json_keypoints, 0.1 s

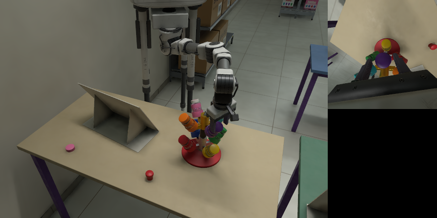R 862 134 274, -16 8 -98, 46 -88 -15, 60. Base. Camera 1608 -149 926, -80 6 -59, 9 100 -2
{"arm": {"points": [881.3, 124.2, 392.0, 843.5, 169.1, 280.0, 880.2, 99.3, 268.1]}, "base": [0.0, 0.0, 0.000]}

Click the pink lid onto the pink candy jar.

{"arm": {"points": [894.8, 112.8, 423.2, 850.7, 156.9, 311.7, 900.3, 85.7, 298.5]}, "base": [-0.1, 0.0, 0.000]}
